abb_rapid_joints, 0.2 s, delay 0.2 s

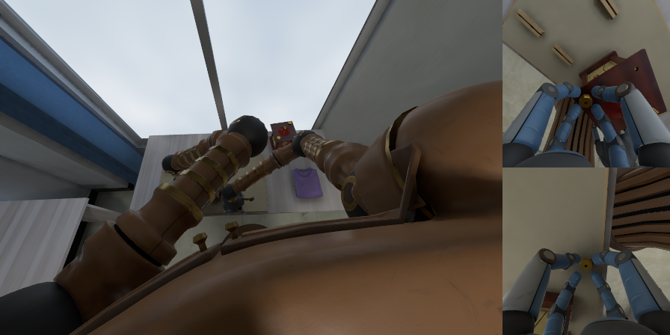R joints 28 48 -133 94 38 -63 -20, 364 -12 779, 0 0 -100, -44 90 0, 37, tips 0 -28 178, 29 0 179, -1 28 179, -28 1 179. L joints -57 79 135 109 -59 -54 95, 508 172 942, 0 0 -100, 95 -31 0, 36, tips 0 28 179, 28 0 179, 0 -28 179, -28 0 179. Torso joints 625. Camera 95 -24 1848, 41 -15 -90, -35 -94 0
T_ROB_R: MoveAbsJ [28.5,47.9,-132.6,93.5,37.7,-62.6,-20.2], vmax, fine, tool0;
T_ROB_R: g_MoveTo 37.2;
T_ROB_R: Set_thumb [0.0,-28.5,178.4];
T_ROB_R: Set_index [29.0,0.4,179.0];
T_ROB_R: Set_middle [-0.6,28.3,178.6];
T_ROB_R: Set_ring [-28.4,0.5,179.0];
T_ROB_L: MoveAbsJ [-56.9,78.8,134.6,108.6,-59.4,-53.8,95.4], vmax, fine, tool0;
T_ROB_L: g_MoveTo 35.8;
T_ROB_L: Set_thumb [0.0,27.6,179.0];
T_ROB_L: Set_index [27.7,-0.2,179.1];
T_ROB_L: Set_middle [0.0,-27.9,178.8];
T_ROB_L: Set_ring [-27.6,0.0,179.0];
Set_torso [624.9];

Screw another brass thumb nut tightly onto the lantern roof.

T_ROB_R: g_MoveTo 37.3;
T_ROB_R: Set_thumb [0.0,-28.1,178.4];
T_ROB_R: Set_index [28.9,0.4,179.0];
T_ROB_R: Set_middle [-0.6,28.4,178.6];
T_ROB_R: Set_ring [-28.5,0.5,178.9];
T_ROB_L: MoveAbsJ [-56.9,78.7,134.6,108.5,-59.4,-53.8,95.3], vmax, fine, tool0;
T_ROB_L: g_MoveTo 25.4;
T_ROB_L: Set_thumb [0.0,20.5,178.6];
T_ROB_L: Set_index [19.9,-0.2,178.6];
T_ROB_L: Set_middle [0.0,-21.8,178.3];
T_ROB_L: Set_ring [-20.4,0.0,178.4];
